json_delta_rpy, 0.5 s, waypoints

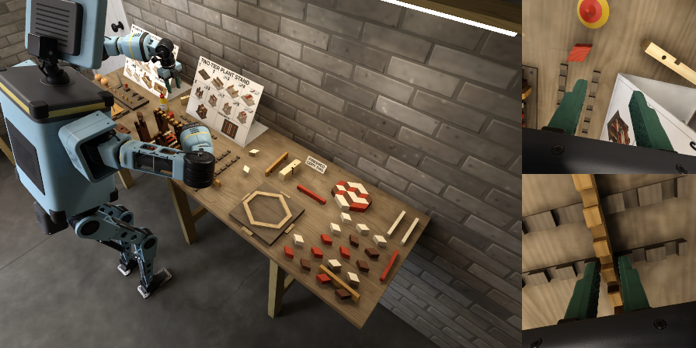R 348 -306 33, 0 0 -100, -100 0 0, 22. L 568 112 153, 0 0 -100, 100 0 0, 46. Base. Camera -210 -1157 1076, 50 45 -74, 66 -75 0

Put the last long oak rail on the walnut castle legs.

{"right": {"position": {"x": 0.0, "y": -0.2, "z": -0.1}, "rotation": {"roll": 0.0, "pitch": 0.0, "yaw": -0.2}, "grip": 0.00}, "left": {"position": {"x": -0.1, "y": -0.2, "z": -0.2}}, "base": {"forward": 0.0, "left": -0.2, "turn_left": 0.0}}
